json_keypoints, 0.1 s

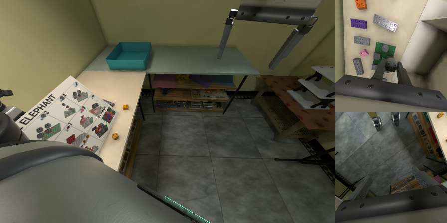R 444 -24 1219, 0 0 -100, 0 100 0, 110. L 81 679 931, 0 0 -100, 43 -90 0, 30. Base. Head 25 50. Camera 110 33 1345, 58 27 -77, 42 -91 0
{"right": {"points": [443.6, -24.3, 1339.0, 443.6, -89.2, 1219.0, 443.6, 40.8, 1219.1]}, "left": {"points": [81.4, 679.5, 1050.6, 92.3, 656.3, 930.8, 70.5, 701.5, 930.5]}, "base": [0.0, 0.0, 0.000], "head": [0.437, 0.873]}

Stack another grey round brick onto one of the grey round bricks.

{"right": {"points": [443.9, -24.5, 1339.0, 443.9, -89.5, 1219.0, 443.9, 40.5, 1219.0]}, "left": {"points": [77.6, 695.9, 1006.8, 82.4, 686.4, 886.8, 73.8, 704.8, 886.7]}, "base": [-0.2, 0.0, 0.000]}
